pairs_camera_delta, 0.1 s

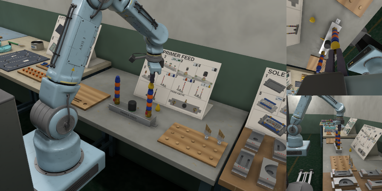R 38 -73 1054, -7 88 47, 12 48 -87, 6. Base. Camera 662, 7 -88 -47

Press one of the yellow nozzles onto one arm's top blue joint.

position x=+0 y=+3 z=+1 rotation rx=-0.1 ry=+0.0 rz=+0.0 grip=-6 | base forward=+0 left=+0 turn_left=+0.0
